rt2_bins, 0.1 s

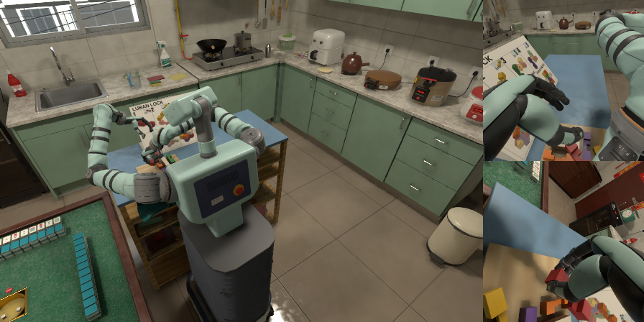R 437 138 109, 13 -12 -98, 64 77 0, 15, tips 13 24 104, 17 51 105, 3 52 104. L 488 109 252, -56 -32 -76, -50 87 0, 38, tips 12 -14 104, 18 -64 105, 3 -65 105. Base. Camera -668 349 927, 65 -44 -62, -57 -82 -1

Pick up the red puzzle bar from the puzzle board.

0 124 123 131 128 128 149 252 128 128 128 128 128 128 128 128 128 127 128 124 128 128 128 134 128 128 128 128 128 128 128 128 128 128 128 128
